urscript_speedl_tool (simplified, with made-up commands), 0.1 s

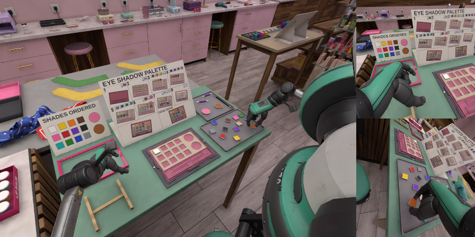R 385 616 673, 0 100 0, -100 0 0, 11, tips 15 28 124, 15 65 125, 6 43 69, -10 40 61, -21 40 55. L -189 551 391, 46 82 34, 60 0 -80, 45, tips 15 -6 124, 15 -87 126, 6 -44 74, -10 -40 66, -22 -39 59. Base. Camera 658, 2 66 75, 100 -3 0

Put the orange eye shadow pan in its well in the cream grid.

right: speedl(in_tool([0.033, 0.136, -0.022, -0.01, -0.03, -0.13]), a=5)
right: rq_move(255)
right: set_thumb([0.000, 0.000, 0.000])
right: set_index([0.000, 0.000, 0.000])
right: set_middle([0.001, 0.001, -0.017])
right: set_ring([0.000, 0.010, -0.015])
right: set_little([-0.005, 0.008, -0.011])
left: speedl(in_tool([0.000, 0.000, 0.000, 0.00, 0.00, 0.00]), a=5)
left: rq_move(137)
left: set_thumb([0.000, 0.000, 0.000])
left: set_index([0.000, 0.000, 0.000])
left: set_middle([0.000, 0.000, 0.000])
left: set_ring([0.000, 0.000, 0.000])
left: set_little([0.000, 0.000, 0.000])
set_base([0.000, 0.000, 0.00])
